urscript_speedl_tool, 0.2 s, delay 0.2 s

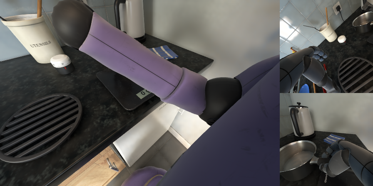R -90 179 355, -34 78 52, 84 0 54, 15, tips 18 25 105, 26 55 106, 7 55 106. L -280 65 93, 0 100 0, 64 0 -77, 83, tips 17 11 104, 26 -92 107, 7 -92 107. Head -40 48. Camera 248, 0 74 67, 100 0 0

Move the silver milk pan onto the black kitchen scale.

speedl(in_tool([0.000, 0.000, 0.000, 0.00, 0.00, 0.00]), a=5) # right
rq_move(195) # right
set_thumb([-0.003, -0.058, 0.013]) # right
set_index([0.000, 0.044, 0.010]) # right
set_middle([0.000, 0.031, 0.005]) # right
speedl(in_tool([0.000, 0.000, 0.000, 0.00, 0.00, 0.00]), a=5) # left
rq_move(0) # left
set_thumb([0.000, 0.000, 0.000]) # left
set_index([0.000, 0.000, 0.000]) # left
set_middle([0.000, 0.000, 0.000]) # left
set_head([0.00, 0.00])
